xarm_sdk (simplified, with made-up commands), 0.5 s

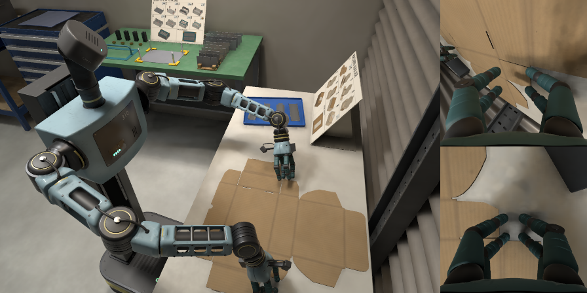R 691 -168 822, 34 3 -94, 12 -99 1, 16, tips 19 -16 131, 19 16 131, -19 16 131, -19 -14 131. L 636 245 836, 34 -60 -72, 13 79 -60, 39, tips 18 27 131, 19 -28 131, -19 -28 131, -19 28 131. Base. Camera 742 -529 1687, -33 66 -67, 92 40 -6
right.set_servo_cartesian([690.8, -168.1, 821.6, 179.6, -20.0, 7.0])
right.set_gripper_position(120)
right.move_thumb(18.6, -16.1, 131.3)
right.move_index(18.6, 15.8, 131.0)
right.move_middle(-18.6, 16.0, 130.8)
right.move_ring(-18.6, -14.5, 130.7)
left.set_servo_cartesian([636.2, 244.5, 836.0, -140.4, 20.3, -173.4])
left.set_gripper_position(293)
left.move_thumb(18.4, 26.7, 131.3)
left.move_index(18.6, -28.0, 131.4)
left.move_middle(-18.6, -28.1, 131.4)
left.move_ring(-18.6, 28.1, 131.4)
base.move(0.0, 0.0, 0.0)

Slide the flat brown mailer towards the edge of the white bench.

right.set_servo_cartesian([614.0, -175.6, 822.0, 179.8, -19.8, 6.9])
right.set_gripper_position(119)
right.move_thumb(18.6, -16.7, 131.2)
right.move_index(18.6, 15.6, 131.3)
right.move_middle(-18.6, 15.9, 131.5)
right.move_ring(-18.6, -18.8, 132.2)
left.set_servo_cartesian([560.3, 235.0, 836.1, -140.2, 20.1, -173.4])
left.set_gripper_position(357)
left.move_thumb(19.3, 34.5, 132.1)
left.move_index(18.6, -28.3, 131.5)
left.move_middle(-18.6, -28.3, 131.5)
left.move_ring(-18.6, 28.3, 131.5)
base.move(0.0, -0.1, 0.0)
